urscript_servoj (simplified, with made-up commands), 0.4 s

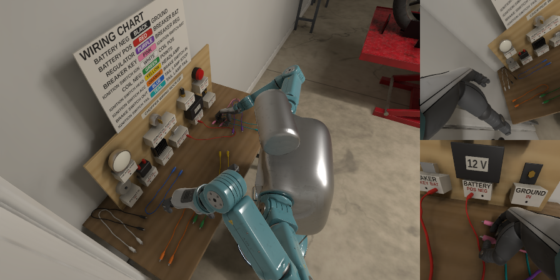R joints 100 101 -126 119 -158 14 -75, 426 -406 808, 26 51 -82, 89 -45 0, 12, tips 17 28 107, 18 66 108, 6 43 74. L joints 33 124 32 107 125 -92 32, 329 341 1283, 0 0 -100, -100 0 0, 96, tips 15 12 123, 21 -106 124, 4 -106 125. Torso joints 233. Base. Camera 171 576 1927, 20 -59 -78, -97 -25 -6
right: servoj([1.7465, 1.7585, -2.2022, 2.0840, -2.7509, 0.2494, -1.3076])
right: rq_move(222)
right: set_thumb([0.017, 0.028, 0.107])
right: set_index([0.018, 0.066, 0.108])
right: set_middle([0.006, 0.043, 0.074])
left: servoj([0.5814, 2.1567, 0.5582, 1.8747, 2.1820, -1.6121, 0.5582])
left: rq_move(0)
left: set_thumb([0.015, 0.012, 0.123])
left: set_index([0.021, -0.106, 0.124])
left: set_middle([0.004, -0.106, 0.125])
set_torso([0.233])
set_base([0.000, 0.000, 0.0000])

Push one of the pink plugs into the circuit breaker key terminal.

right: servoj([1.8527, 1.7406, -2.3431, 2.0540, -2.8809, 0.2360, -1.1941])
right: set_index([0.017, 0.066, 0.107])
right: set_middle([0.006, 0.044, 0.075])
left: servoj([0.5792, 2.1585, 0.5588, 1.8743, 2.1824, -1.6104, 0.5585])
set_base([0.000, 0.000, 0.0004])
